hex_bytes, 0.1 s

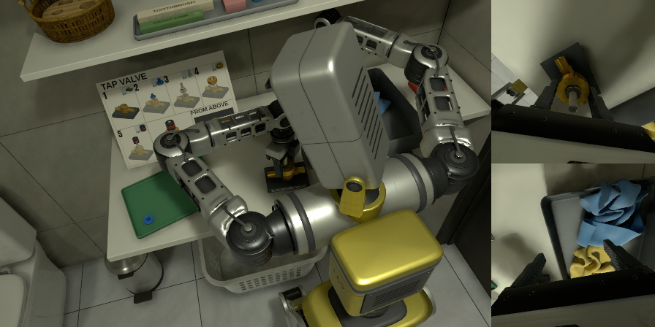R 152 771 970, 0 100 0, 95 0 31, 110. L 1 863 712, 0 100 0, 58 0 81, 56. Base. Camera 931, -10 76 64, 99 14 0

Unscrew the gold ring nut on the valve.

8008008008008008000008018087FD8017FF69C963800800800
